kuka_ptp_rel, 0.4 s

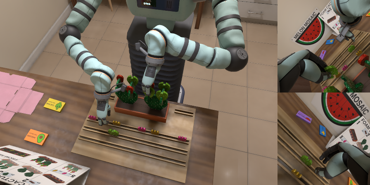R joints 58 34 -57 86 64 -90 86, 554 -104 143, -12 0 -99, 99 -1 -12, 20, tips 12 23 104, 18 56 105, 4 56 105. L joints 62 34 -52 116 84 -128 119, 449 50 263, -5 0 -100, -100 3 5, 5, tips 12 -30 104, 17 -47 105, 3 -49 105. Torso joints 321. Base. Camera 899 179 934, -53 -20 -83, -27 96 -6

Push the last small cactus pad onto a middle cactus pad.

R: PTP_REL {A1 0.45, A2 -7.40, A3 -1.80, A4 -14.42, A5 -4.08, A6 9.06, A7 -7.31}
R: GRIP(19.9)
L: PTP_REL {A1 1.26, A2 0.02, A3 -2.70, A4 4.10, A5 1.99, A6 -3.21, A7 7.09}
L: GRIP(0.0)
